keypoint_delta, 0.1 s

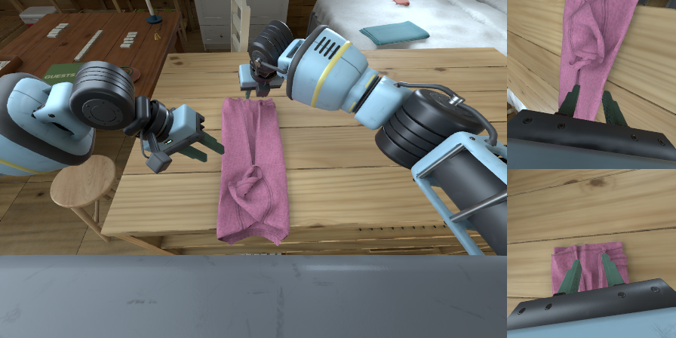R 6 381 516, -14 87 48, 98 6 19, 38. L -97 348 261, 52 84 16, -84 53 -4, 42. Base. Head 0 58. Camera 1267, 0 85 53, 100 0 0

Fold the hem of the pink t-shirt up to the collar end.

R507492502489500491496500504 L501495532491499516494505501 B500500500
